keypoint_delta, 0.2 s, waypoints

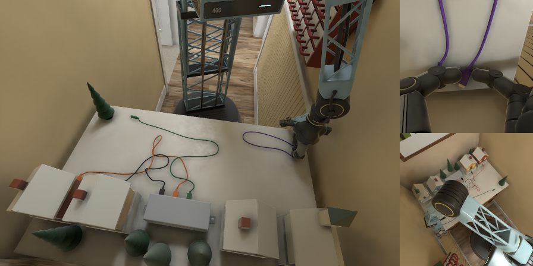R 406 664 373, 6 100 1, 27 -3 96, 15, tips 0 -20 158, 30 125 157, 0 18 160, -30 123 159. Base. Camera 676, 2 84 54, 100 -2 0

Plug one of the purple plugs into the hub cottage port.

R497502506509497492506500483t500500501i500500500m500499500r500502498
